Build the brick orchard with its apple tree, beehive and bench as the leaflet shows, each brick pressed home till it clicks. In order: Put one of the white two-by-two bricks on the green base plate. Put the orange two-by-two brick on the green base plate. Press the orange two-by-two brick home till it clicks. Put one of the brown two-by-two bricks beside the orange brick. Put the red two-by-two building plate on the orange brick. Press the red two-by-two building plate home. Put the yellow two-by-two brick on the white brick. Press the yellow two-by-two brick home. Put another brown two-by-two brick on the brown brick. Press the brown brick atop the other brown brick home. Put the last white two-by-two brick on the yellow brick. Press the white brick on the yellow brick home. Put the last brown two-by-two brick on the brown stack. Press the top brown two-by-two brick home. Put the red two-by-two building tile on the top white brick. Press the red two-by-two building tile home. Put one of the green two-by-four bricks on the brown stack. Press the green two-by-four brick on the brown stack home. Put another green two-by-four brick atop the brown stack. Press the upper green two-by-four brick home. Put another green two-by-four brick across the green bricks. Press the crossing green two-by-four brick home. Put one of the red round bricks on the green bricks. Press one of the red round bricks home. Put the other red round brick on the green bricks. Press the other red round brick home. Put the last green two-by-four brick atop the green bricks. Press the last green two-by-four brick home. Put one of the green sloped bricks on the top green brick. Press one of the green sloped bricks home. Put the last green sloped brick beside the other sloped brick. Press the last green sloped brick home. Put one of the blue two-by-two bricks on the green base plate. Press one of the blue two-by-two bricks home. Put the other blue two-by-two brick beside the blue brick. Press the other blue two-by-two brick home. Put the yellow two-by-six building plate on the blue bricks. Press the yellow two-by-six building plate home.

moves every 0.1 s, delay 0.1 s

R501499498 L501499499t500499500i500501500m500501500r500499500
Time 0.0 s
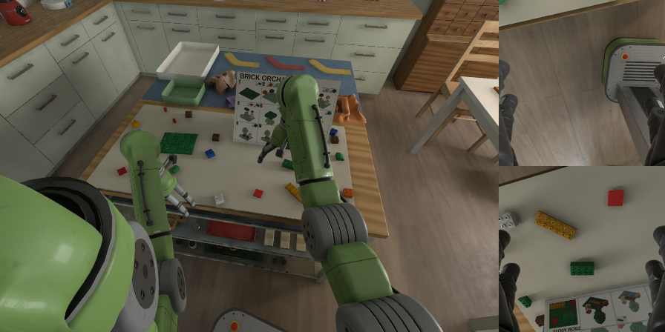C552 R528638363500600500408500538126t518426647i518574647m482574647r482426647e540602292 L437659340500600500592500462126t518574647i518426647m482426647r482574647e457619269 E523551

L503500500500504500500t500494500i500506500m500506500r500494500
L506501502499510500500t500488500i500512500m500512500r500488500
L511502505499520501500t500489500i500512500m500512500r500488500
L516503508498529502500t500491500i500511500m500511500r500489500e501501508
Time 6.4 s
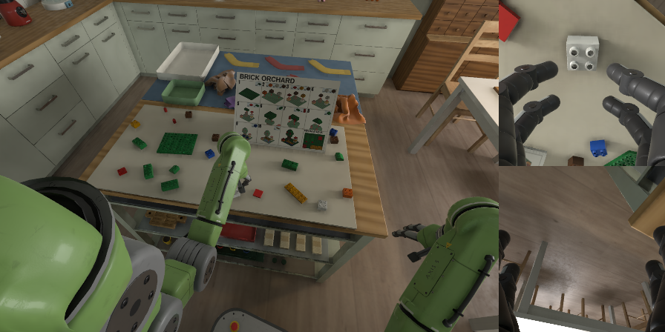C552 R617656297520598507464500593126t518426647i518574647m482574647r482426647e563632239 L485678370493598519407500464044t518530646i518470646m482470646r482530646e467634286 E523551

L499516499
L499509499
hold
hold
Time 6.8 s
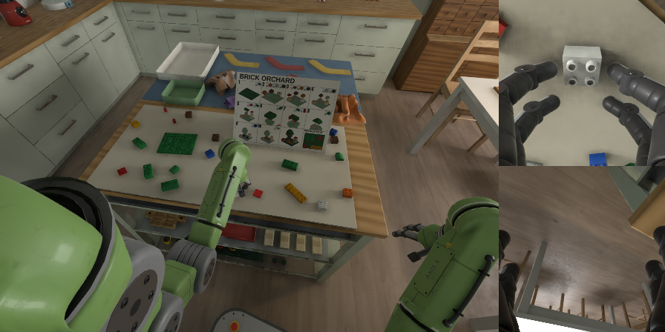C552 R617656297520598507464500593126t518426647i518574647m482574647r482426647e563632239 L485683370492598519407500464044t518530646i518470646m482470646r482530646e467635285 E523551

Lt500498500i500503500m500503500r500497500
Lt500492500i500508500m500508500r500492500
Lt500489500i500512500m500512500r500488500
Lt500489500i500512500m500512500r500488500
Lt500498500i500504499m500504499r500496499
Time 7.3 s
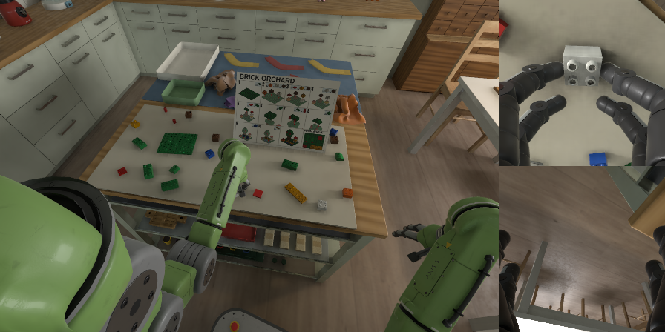C552 R617656297520598507464500593126t518426647i518574647m482574647r482426647e563632239 L485682370492598519407500464026t518520647i518479647m482481647r482519647e467635285 E523551

Lt500494498i500510497m500508497r500492497
Lt500489496i500515494m500512495r500488495
Li500515495m500512496r500488496
hold
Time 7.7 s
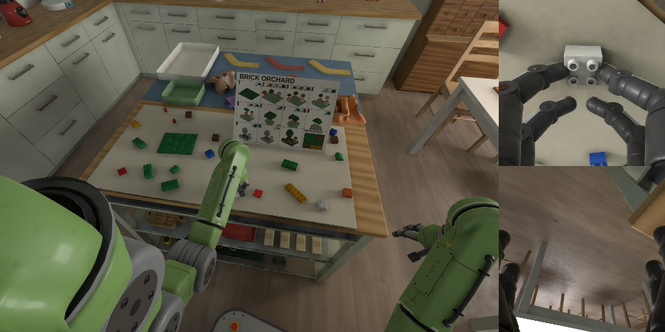C552 R617656297520598507464500593126t518426647i518574647m482574647r482426647e563632239 L485682370492598519407500464021t518518646i518482646m482492642r482508642e467635285 E523551

L499501499i500514496m500503500r500497500
hold
Lt500490497
Li500514495m500502499r500498499
Li500515495m500503499r500497499
hold
L500501500t500489497
hold
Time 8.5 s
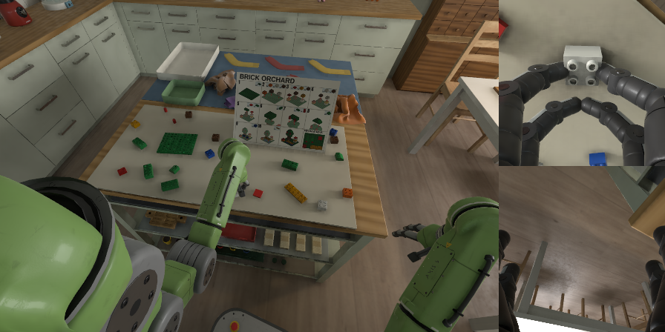C552 R617656297520598507464500593126t518426647i518574647m482574647r482426647e563632239 L485683370492598519407500464021t518518647i518482646m482494643r482506643e467635285 E523551

hold
Li500516495m500503499r500497499
L499501500
Li500515495
R501500497500501500500 L499498499t500490497i500514496m500501500r500499500
R503501492500502501500 L499494499t500491497i500513496
R508504483500505502500e500497493 L497484502500501500500t500492497i500512496m500499500r500501500e500500501
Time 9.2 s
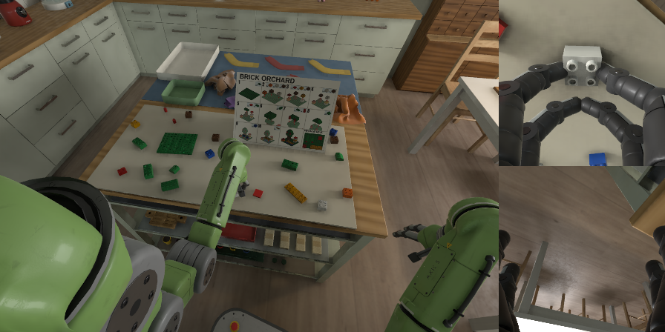C552 R618657296519598507466500594126t518426647i518574647m482574647r482426647e563632238 L485682370492598519407500464021t518518647i518481647m482494644r482506644e467635285 E523551

R515507473499509503500e499498495 L492473505500502500500t500493498i500511497m500498501r500502501e500493508
R522509463499513503500e502500490 L482465511500504500500t500493498i500510497m500497501r500503501e500494507
R527510457500515503500 L471464519500506500500i500511497
R529512453499517502500 L463465525500507500500
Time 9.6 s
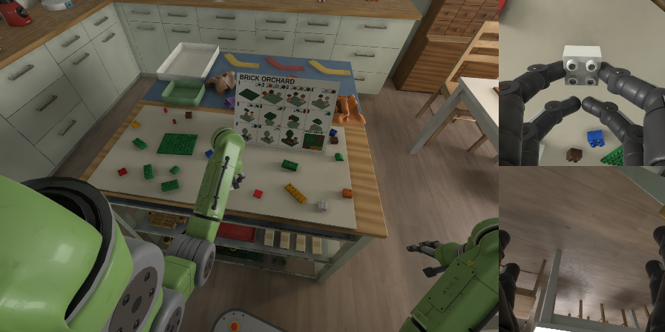C552 R625661284516599504479499598126t518426647i518574647m482574647r482426647e564632235 L480672373494598520405500468024t518519648i518480648m482492644r482508644e467634288 E523551

R531511453499517501500 L459467529500507500500
R531512453499517499500 L457469530500507500500i500512496r500501500
R529513452499517498500 L457470530500508500500t500492497
R527514451499516497500 L456470529500508500500
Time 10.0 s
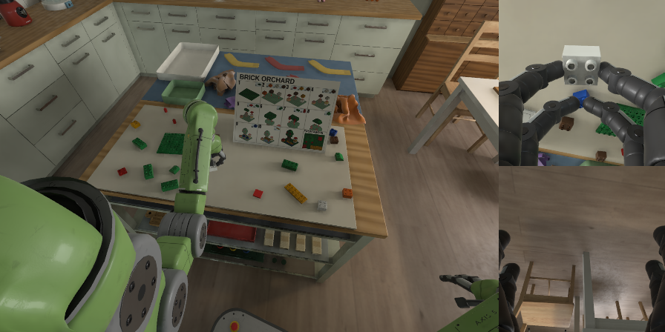C552 R639667262515599499507500600126t518426647i518574647m482574647r482426647e567635230 L460656387497598520402501480027t518520648i518478648m482491645r482510645e460625303 E523551

R525514452499515496500 L456470529500507500500t500491497i500515496m500501500r500499500
R520511459499513496500 L456471528500507500500t500489497i500517495m500503499r500497499
R513508470499509496500 L458473527500507500500t500488496i500518494m500504498r500495498
R507505482499505497500 L465477524501506500500
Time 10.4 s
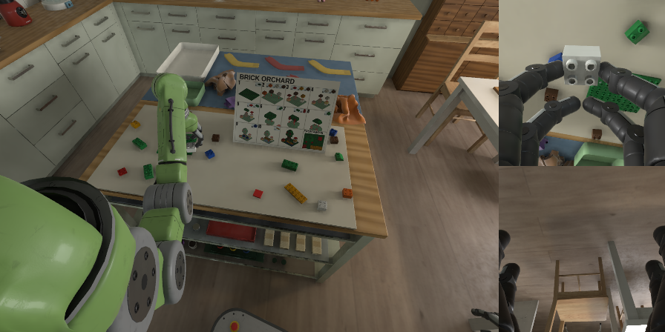C552 R648672245519598496525499597126t518426647i518574647m482574647r482426647e567638227 L442645400500598519400501491027t518520648i518478648m482493644r482508644e452613317 E523551

L475483517501504501500t500489496i500517494m500501499r500499499
L485490509501502501500
Li500516495
Li500517494r500498500
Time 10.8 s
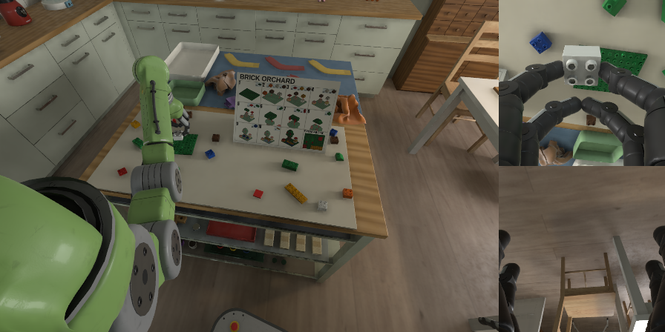C552 R649672243520598495527500596126t518426647i518574647m482574647r482426647e567638227 L435640405500598520400501495027t518520648i518478648m482493643r482507643e448608322 E523551

Lt500488496i500519493m500502499r500497499
Lt500487496m500503499
hold
hold
L500499499
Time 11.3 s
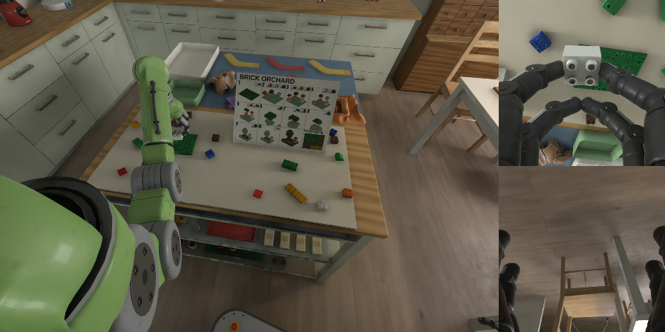C552 R649672243520598495527500596126t518426647i518574647m482574647r482426647e567638227 L435640405500598520400501495026t518520648i518478648m482493643r482507643e448608322 E523551

hold
L500498498t500488496i500517494m500501500r500499500
hold
hold
Lt500489496 B501500500
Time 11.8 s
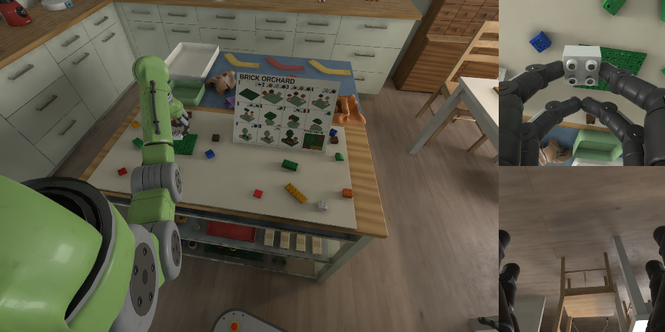C552 R649672243520598495527500596126t518426647i518574647m482574647r482426647e567638227 L435640405500598520400501495027t518520648i518478648m482493644r482507644e448608322 E523551

B507503499
Li500516495m500501500r500499500 B519508497
B532512494
Li500517494m500501499r500499499 B540515493
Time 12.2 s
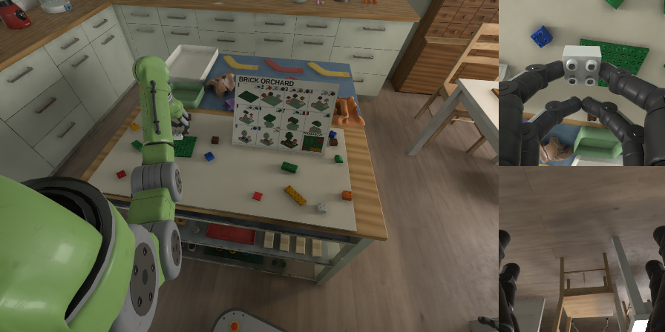C551 R649672245520598496527499596126t518426647i518574647m482574647r482426647e567638231 L435639406500598521400501495027t518521648i518478648m482493644r482507644e448608325 E523551

B543516492
B539515493
B530512495
Lt500487496i500519493m500503499r500497499 B517507497
